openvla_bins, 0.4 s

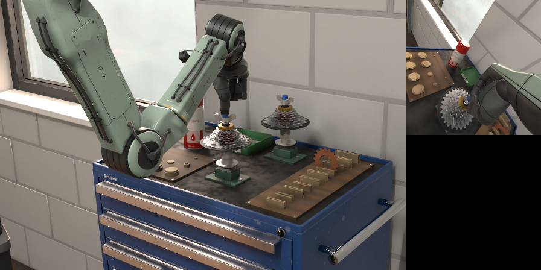R 60 -54 1628, 5 93 35, 16 -35 92, 0, tips 22 47 128, 26 62 130, 8 54 78, -13 51 69. Base. Camera 656, -5 -94 -33

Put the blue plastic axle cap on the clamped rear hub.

128 122 126 128 128 128 1 128 128 128 128 128 128 128 128 128 128 128 128 128 128 128
